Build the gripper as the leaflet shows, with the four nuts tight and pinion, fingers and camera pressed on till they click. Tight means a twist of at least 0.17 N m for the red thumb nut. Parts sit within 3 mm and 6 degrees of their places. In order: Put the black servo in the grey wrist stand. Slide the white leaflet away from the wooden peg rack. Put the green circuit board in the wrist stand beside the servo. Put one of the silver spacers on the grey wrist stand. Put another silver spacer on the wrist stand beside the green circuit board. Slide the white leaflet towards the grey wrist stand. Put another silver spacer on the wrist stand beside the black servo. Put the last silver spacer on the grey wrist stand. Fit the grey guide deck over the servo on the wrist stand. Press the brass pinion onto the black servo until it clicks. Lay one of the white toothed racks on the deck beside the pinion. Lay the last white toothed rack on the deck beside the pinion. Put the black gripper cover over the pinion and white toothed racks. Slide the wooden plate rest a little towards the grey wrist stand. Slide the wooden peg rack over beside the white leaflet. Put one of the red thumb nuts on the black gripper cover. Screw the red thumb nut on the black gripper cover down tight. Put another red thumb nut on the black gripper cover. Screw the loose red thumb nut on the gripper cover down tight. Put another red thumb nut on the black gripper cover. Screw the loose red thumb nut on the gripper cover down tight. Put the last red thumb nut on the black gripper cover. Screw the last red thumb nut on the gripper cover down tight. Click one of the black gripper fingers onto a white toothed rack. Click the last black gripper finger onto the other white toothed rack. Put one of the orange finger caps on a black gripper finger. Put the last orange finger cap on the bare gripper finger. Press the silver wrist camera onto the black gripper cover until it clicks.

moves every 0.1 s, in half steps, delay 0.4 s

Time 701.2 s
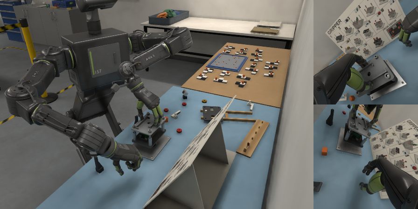C530 R468655397501600500584499554031t515524625i524570625m506569625r490540566l479539559e384593415 L486639449500600501411500546049t515485624i524421626m506421625r490457555l478458551e520570507

hold
hold
R501498503 Lt501482497i499509499m500509498
Lt500494500i500503500m500503500
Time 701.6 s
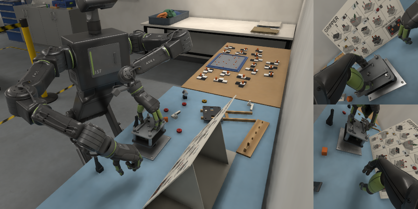C530 R468655397501600500584499554031t515524625i524570625m506569625r490540566l479539559e384593415 L486642449501600500411500546049t515485624i524421625m506421625r490457555l478458551e520572506

Lt500501500i500499500m500499500
Lt500503500i500497500m500497500
Lt500504500i500495500m500495500
L499500504t500505500i500493500m500493500r500502504l500501504
Lt500505500i500493500m500493500l500501503
Li500495500r500502507l501502506
L501498503l500501503
L501484503m499498500r500500503
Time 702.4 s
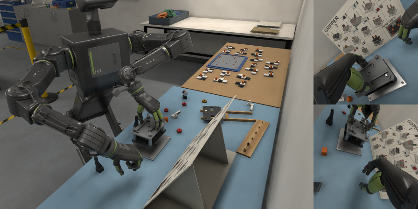C530 R468655397501600500584499554031t515524625i524570625m506569625r490540566l479539559e384593415 L486642449501600500411500546056t515489624i524418625m507417625r490457555l478458551e520572506

L501468503t500497500i499500500m500501500r500501504l500500503
L504462508t501488500i499505500m500506500r500500502l501500502
L510464516500502500500t501484499i499507500m500508499r500500498l501500499
L527472536500506500500t500492500i500509500m500509500r500500501l501500501e526476538
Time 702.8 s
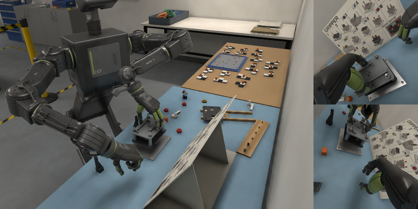C530 R468655397501600500584499554031t515524625i524570625m506569625r490540566l479539559e384593415 L486642449501600501411500546066t515493624i524412626m507412625r490459562l478460556e520571506

L543478556500510500500i501511500m500511500
L557486572500514500500t499499501i501505500m500504501
L565492581500520500500t500498500i500505500m500505500
L570496585500524500500t500495499i500503499e563502625
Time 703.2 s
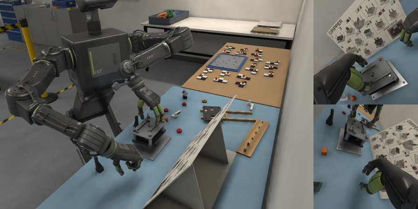C530 R468655397501600500584499554031t515524625i524570625m506569625r490540566l479539559e384593415 L488635451501600500412500547049t516482624i523417626m506418625r490459563l479460557e523567511

L569498587500526500500t501486497i499508499m500507498r500500497l500500498e556508641
L567502586500528500500t500496500i500502500m500502500r499500500l500501500e542518652
L565504586502528501500t500503501m500500501r500500501l500500501
L565504586502526501500
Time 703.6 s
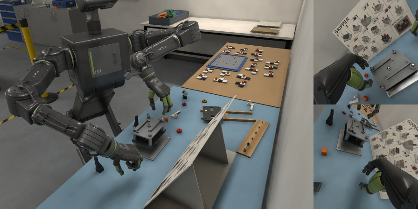C530 R468655397501600500584499554031t515524625i524570625m506569625r490540566l479539559e384593415 L500632467501600500419501558039t515480625i524425626m506425625r490460566l479461559e537566534

L567508586500524500500
L567514586500524500500i500499500m500499500
L568516584500524500500
L566518584500524500500
